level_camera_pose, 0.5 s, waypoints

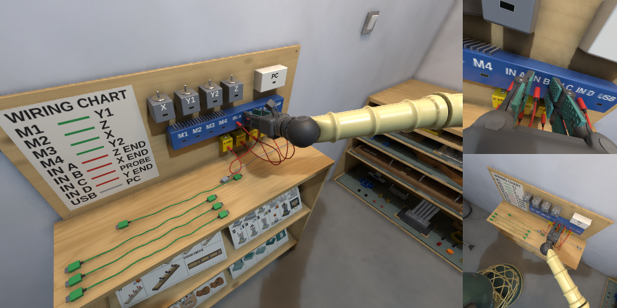R 81 384 669, -51 27 81, 85 1 53, 32. Camera 1387, 0 64 77, 100 -1 0
R520596417449527581585501553032

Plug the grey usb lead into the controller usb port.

R523591412
